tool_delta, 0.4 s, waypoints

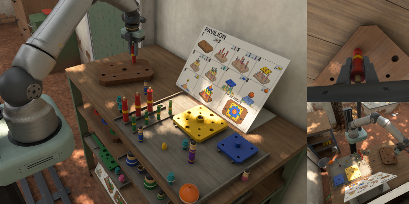R -100 581 1231, 0 100 0, 86 0 -50, 21. Base. Camera 1533, 0 59 81, 100 0 0

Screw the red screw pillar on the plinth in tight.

R500499500500500550495 B500500500
